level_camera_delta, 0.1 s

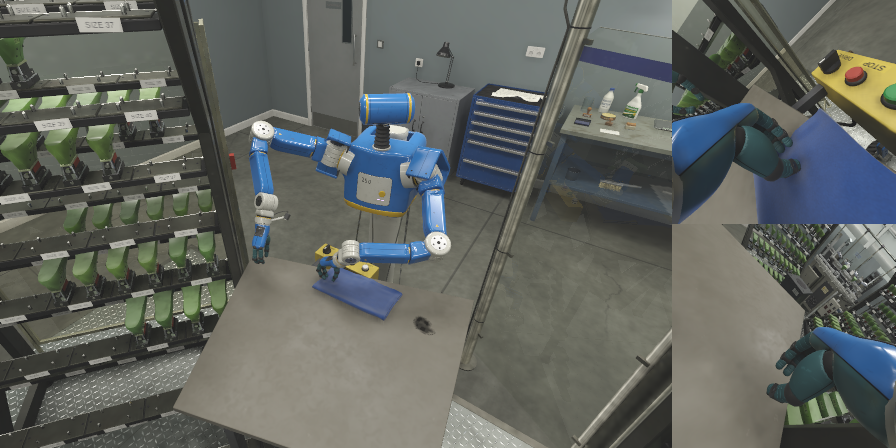R -291 984 1111, 0 100 0, -30 0 -95, 25, tips 16 27 124, 21 67 126, 4 67 125. L -31 1098 1116, -1 100 0, 86 1 -51, 22, tips 15 -28 125, 21 -64 125, 4 -65 125. Base. Camera 1116, 0 59 81, 100 0 0

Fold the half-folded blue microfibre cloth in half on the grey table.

R499501499500500500500t500500500i500501500 L501508500500500499492t500495500i500503500m500504501 B500500500
